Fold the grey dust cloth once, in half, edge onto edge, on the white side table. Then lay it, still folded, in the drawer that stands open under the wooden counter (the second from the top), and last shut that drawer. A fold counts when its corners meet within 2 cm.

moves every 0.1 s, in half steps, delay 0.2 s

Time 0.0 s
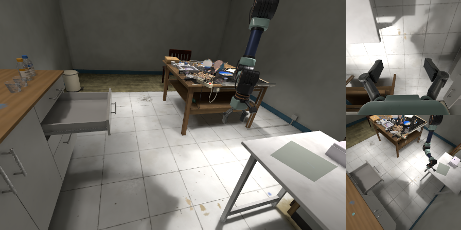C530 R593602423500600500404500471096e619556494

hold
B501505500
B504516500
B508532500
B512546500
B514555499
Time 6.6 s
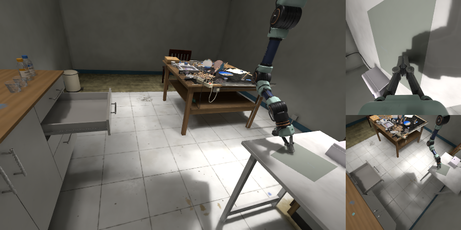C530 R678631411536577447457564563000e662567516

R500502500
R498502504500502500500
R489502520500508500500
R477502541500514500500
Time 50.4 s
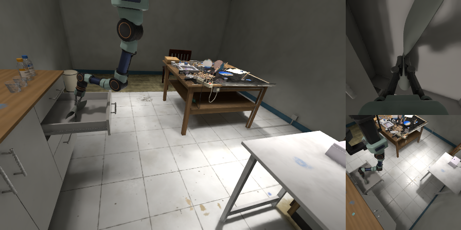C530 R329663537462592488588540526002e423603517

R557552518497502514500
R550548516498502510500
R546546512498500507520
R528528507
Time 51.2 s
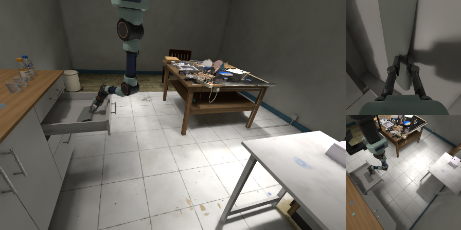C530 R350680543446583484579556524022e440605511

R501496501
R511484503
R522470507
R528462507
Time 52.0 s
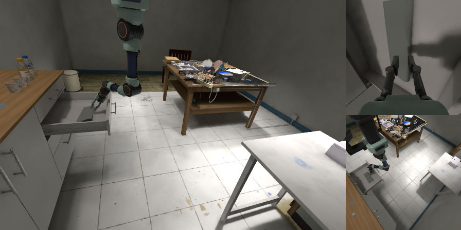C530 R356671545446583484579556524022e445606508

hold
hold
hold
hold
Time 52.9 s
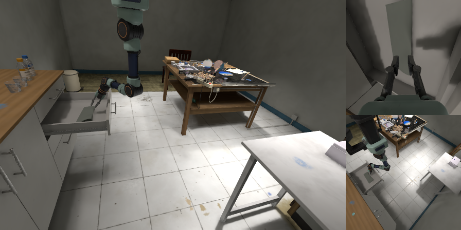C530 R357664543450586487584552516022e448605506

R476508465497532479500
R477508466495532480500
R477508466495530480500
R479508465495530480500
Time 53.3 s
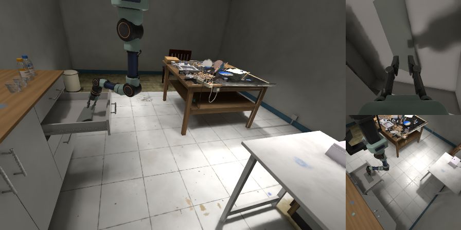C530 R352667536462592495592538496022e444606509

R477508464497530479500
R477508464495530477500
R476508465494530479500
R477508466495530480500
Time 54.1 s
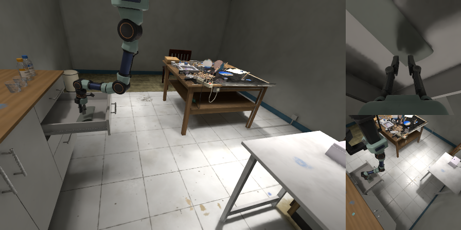C530 R343670521490599500588509453022e424603511

R482528481498516489500
R485540489
R485544495
R493528498
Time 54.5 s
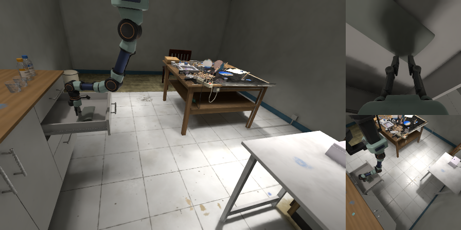C530 R338674515501600499579498439023e412600511

R499510499
R500502500
hold
hold
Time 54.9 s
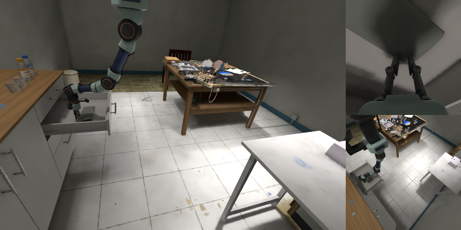C530 R336680515502600499579497438022e407598511

R500504500
R500508500
R500510500
R500510500
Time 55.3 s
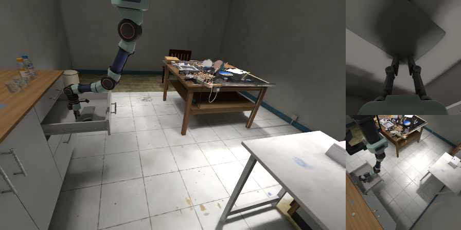C530 R336681515502600499579498439022e407598511

R500510500
R500500500
hold
hold
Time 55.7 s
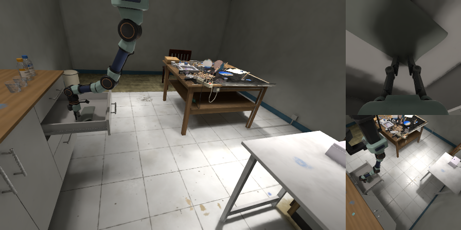C530 R336682515502600499579498439022e407597511

hold
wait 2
R501502499500500500505
R503502497500500500511
R504502496
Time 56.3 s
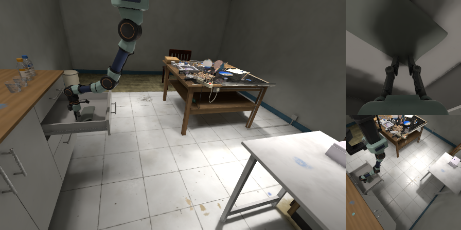C530 R336682515502600499579498439023e407597511

R506502495500500500505
R506502495
R507502496
hold
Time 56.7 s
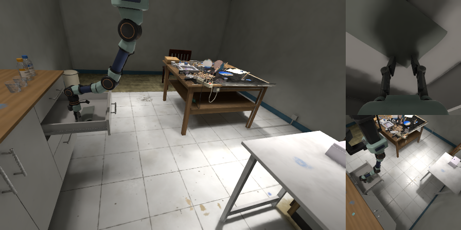C530 R337682514502600499579498439039e408598511

R503500500
R501484499
R501466501500498500500
R504462504501490504500
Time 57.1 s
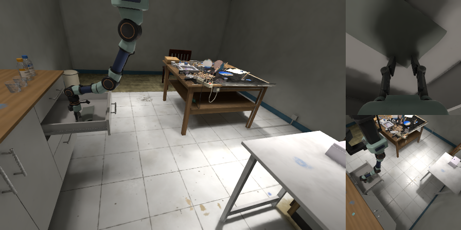C530 R338682513502600499579498439039e409598510

R511472509501482510500
R518482513502474514500
R521486516503468519500
R519486518503466519500
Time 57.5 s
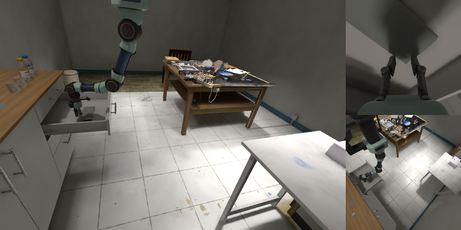C530 R339675514497600499584502446039e414600510

R521486516503466519500
R518486516505466520500
R521486516505466520500
R521486516503468519500
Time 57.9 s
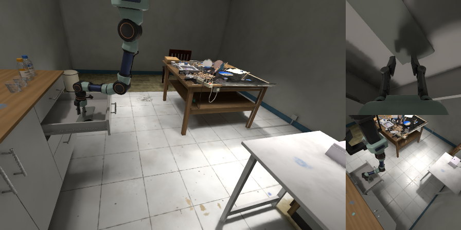C530 R343672518484599499593515468039e427604510

R519486515503468519500
R519486515505466520500
R521486516505466520500
R519486515502468520500
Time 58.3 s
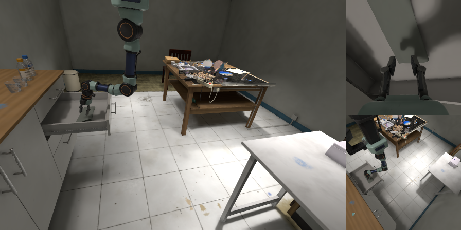C530 R347669521471595497595529491039e438605510

R519486515502468520500
R519486515503468519500
R519488515505468517500
R511492509502480511500
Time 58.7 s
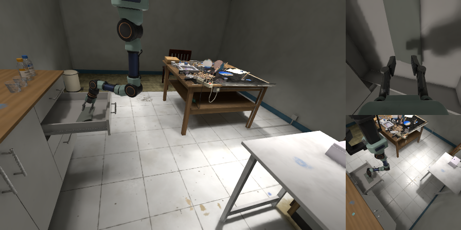C530 R352666524459591490590542514039e447606508

hold
hold
hold
R494510503505500487491
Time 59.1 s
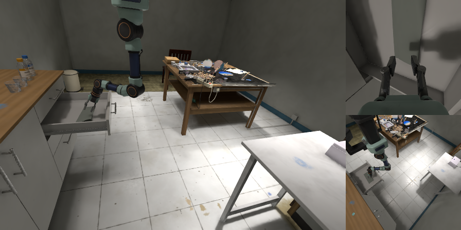C530 R354665526454588486584548525039e451605506

R487520507508498473481
R477522510510498466500
R480520510510498466478
R483520511510498466500
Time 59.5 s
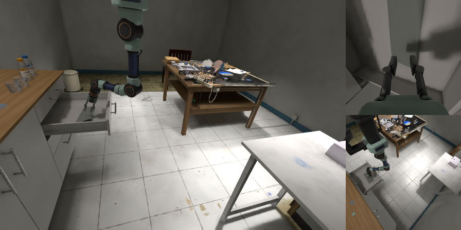C530 R352667527465593489589537527027e447606508

R484520509510500466490
R483522511511500468500
R484522509510498469500
R490526507507498478500
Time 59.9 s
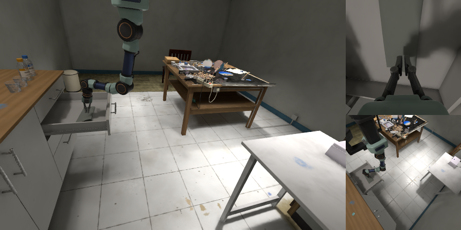C530 R348672529487599496595513529000e431605512

R493530504
R500536500
R503534497
R499520496
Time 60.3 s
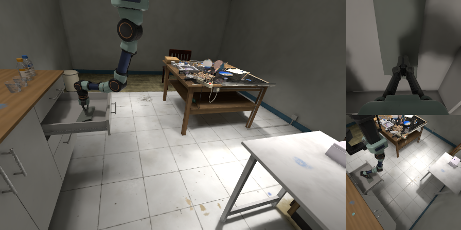C530 R346678530500600500595500531000e419602514

R499506493
R498500491
R500496492
R500482494
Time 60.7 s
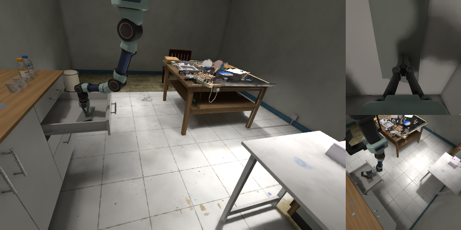C530 R346682529500600500595500531000e418601514

R501466499
R504462499497500508500
R511466498494502520500
R523472495490502528500
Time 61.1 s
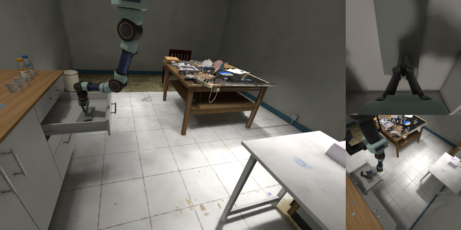C530 R346677528499600500595501531000e419602514

R526472495490502534500
R524472497490502536500
R523472495488500538500
R524472494488500538500
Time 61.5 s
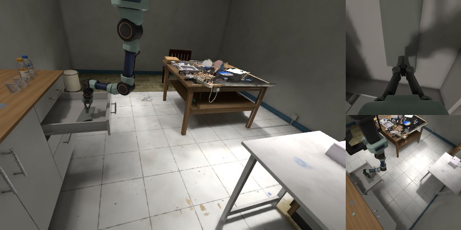C530 R350670527479598494593522529000e434605511

R523474495489502535500
R514484498493502522500
hold
hold
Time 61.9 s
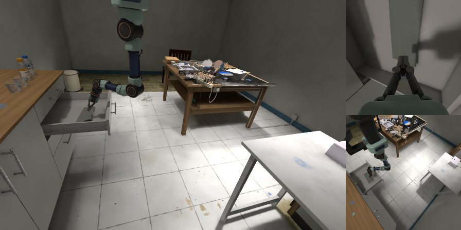C530 R355665526456589487585546525000e450605506

hold
R496510498503500486500
R490520498507500475500
R485522498511498468500
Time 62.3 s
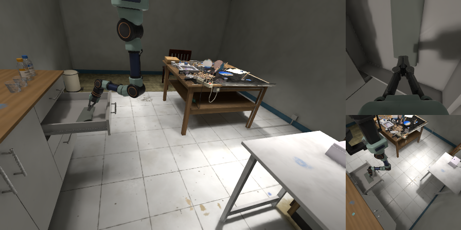C530 R355665526455588487585547525000e452605505

R487522498510498466500
R489522497510498466500
R487522498510500466500
R487522498510500466500
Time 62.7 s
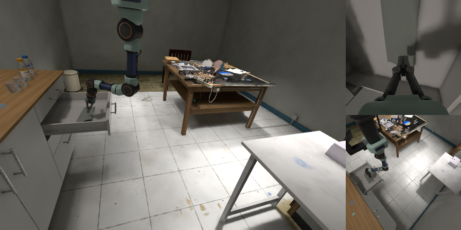C530 R353670526476597493592525528000e442606509

R487522498510498469500
R493524498506498480500
R499530499502500490500
R503536500
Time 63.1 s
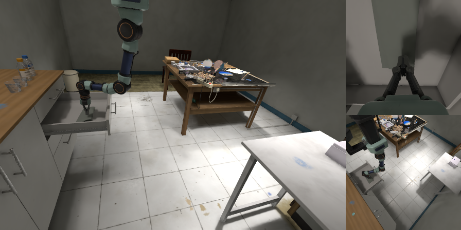C530 R350674525497600499595503530000e427604512

R500534500500500500500
R496522498
R490508495
R486500497
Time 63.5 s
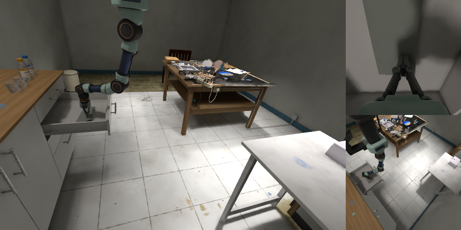C530 R350681525500600500595500530000e423603512

R489496497
R493480498
R499464499
R504462502498500510500
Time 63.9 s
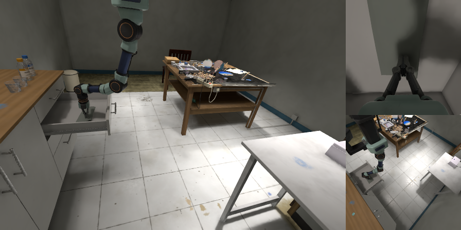C530 R348681525500600500595500530000e420602513

R511466503494500520500
R520472504490502528500
R520472504490502534500
R521474505489502535500
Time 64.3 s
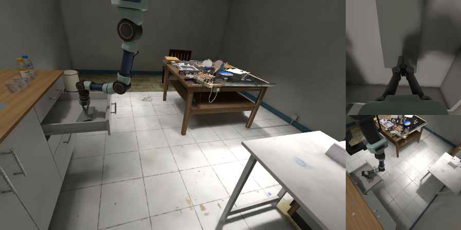C530 R349673525491600497595510530000e427604512

R521474505487500536500
R521472505488500538500
R520472504491502535500
R511482503493502522500
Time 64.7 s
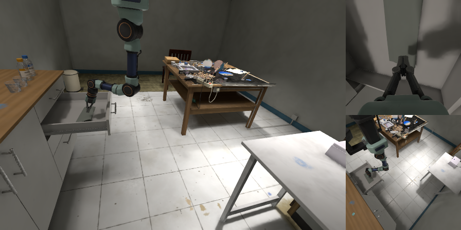C530 R353668526467594489590535527000e443606509

hold
R499500501500500503500
hold
hold
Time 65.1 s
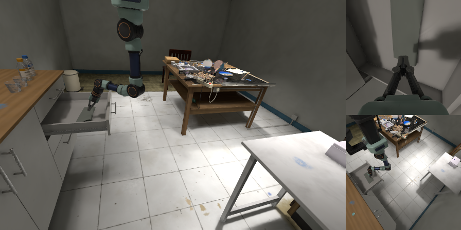C530 R355664526455588486584547525000e452605506

R492502497497514494510
R483506494495528488500
R479510489495536486500
R481510491495538486508
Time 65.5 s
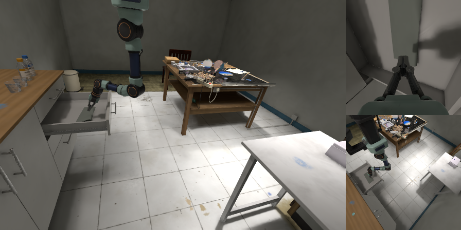C530 R354665526456589488587546519001e452605506

R481510491494538484500
R481510491494536484505
R479510489495536483500
R482508489495536483505
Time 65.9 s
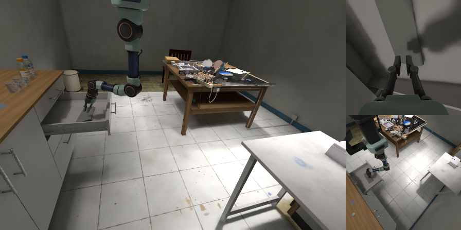C530 R350667524464593495593536493015e446606508

R481508491495536486500
R481510491495536486504
R482510489494536484500
R481508491494536484505
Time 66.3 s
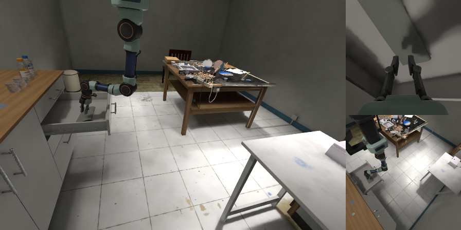C530 R346669522474596500591525468025e438605510

R482508492495536486500
R482508489495536486504
R481508488494534484500
R481510491494536484505
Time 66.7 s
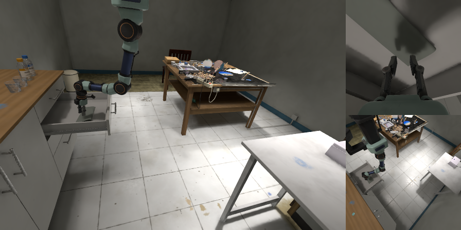C530 R342671520484599502582514444034e428604511

R481508491494536484500
R482510489495534486500
R483518491498526489500
R487528495498518491500
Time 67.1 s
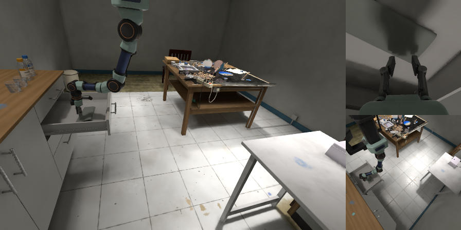C530 R338673518496600500566502425042e417601511

R492538497
R493540498
R496530498
R497514500
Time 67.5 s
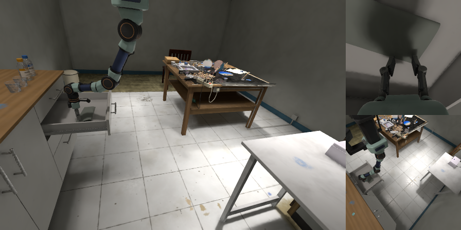C530 R336680517502600499557498418042e408598512

hold
R503504500500500500505
R504504499
R504504496500500500509
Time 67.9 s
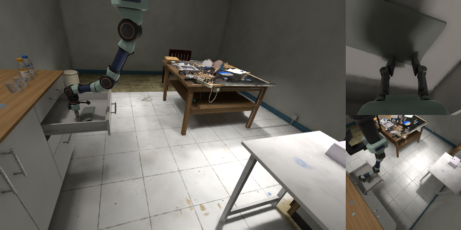C530 R335683517501600499557498418042e406597512

R504506496
R506506495500500500513
hold
R504504496500500500504
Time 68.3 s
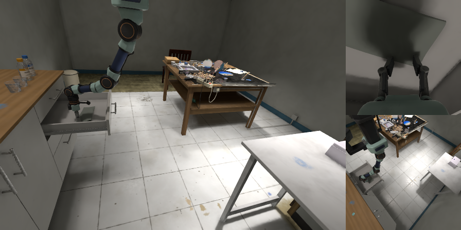C530 R335683516501600499557499418053e406597511

R506504495
R504504496499500499504
R504504496
R503504497
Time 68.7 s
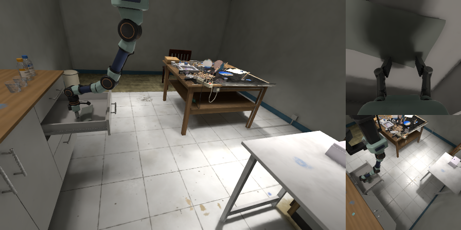C530 R336683515501600499557499418061e407597511

R504504496
R503500497
R503484497
R503468500499498501497
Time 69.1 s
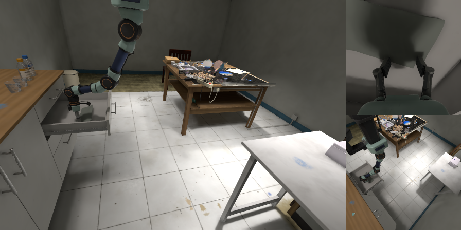C530 R336683515501600499557499418064e407597511

R504462502501492504500
R510468505503484506493
R514478509504474510500
R516484512504468513495
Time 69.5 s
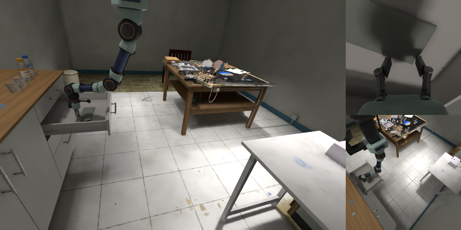C530 R337677515499600500560500420059e411599511

R521488514505464514500
R519490512505464514496
R518490513505464514500
R519488512505464514495
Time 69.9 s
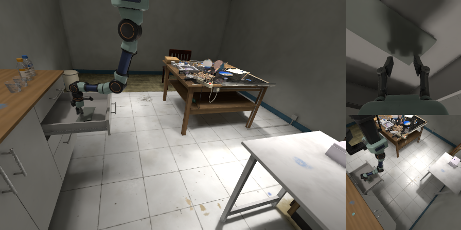C530 R341674517490599501576509436050e420602510

R519488512506464516500
R519490512506466516496
R518490513506466516500
R518488511505464514495
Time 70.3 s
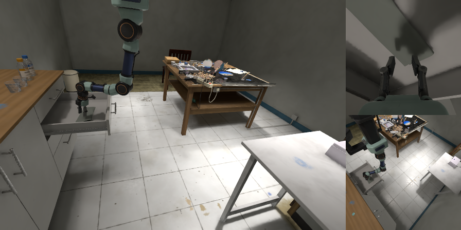C530 R345671520479598501588520458040e431605510

R518488511505464514500
R518488511505466514496
R518488513504466516500
R519488512505464517496
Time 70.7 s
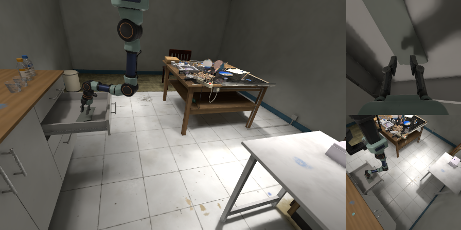C530 R348669522469595498593531482031e440606509

R519488512506464516500
R518488511506464516495
R516488512505464514500
R518490511505468514500
